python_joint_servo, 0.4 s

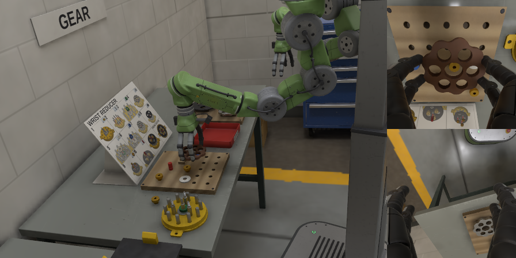R joints 31 -38 93 62 106 163 -14, 377 -371 144, 0 0 -100, 0 100 0, 126, tips 18 -74 147, 18 74 147, -18 74 147, -18 -74 147. L joints 29 -17 67 65 113 156 10, 425 389 89, -1 0 -100, -28 96 1, 87, tips 19 52 147, 18 -51 147, -18 -51 147, -18 52 147. Torso joints 768. Base. Camera -320 1330 761, 55 -71 -44, -82 -55 -14
right.servo_j([0.534, -0.655, 1.625, 1.089, 1.856, 2.851, -0.249])
right.gripper.move(0.126)
right.move_thumb(0.018, -0.074, 0.147)
right.move_index(0.018, 0.074, 0.147)
right.move_middle(-0.018, 0.074, 0.147)
right.move_ring(-0.018, -0.074, 0.147)
left.servo_j([0.503, -0.299, 1.175, 1.139, 1.965, 2.723, 0.175])
left.gripper.move(0.087)
left.move_thumb(0.019, 0.052, 0.147)
left.move_index(0.018, -0.051, 0.147)
left.move_middle(-0.018, -0.051, 0.147)
left.move_ring(-0.018, 0.052, 0.147)
torso.move(0.768)
base.move(0.000, 0.000, 0.000)

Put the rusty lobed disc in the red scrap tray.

right.servo_j([0.536, -0.658, 1.625, 1.091, 1.857, 2.851, -0.250])
left.servo_j([0.239, -0.282, 1.122, 1.200, 1.917, 2.786, 0.373])
left.gripper.move(0.072)
left.move_thumb(0.019, 0.043, 0.148)
left.move_index(0.018, -0.031, 0.146)
left.move_middle(-0.018, -0.031, 0.146)
left.move_ring(-0.018, 0.029, 0.146)
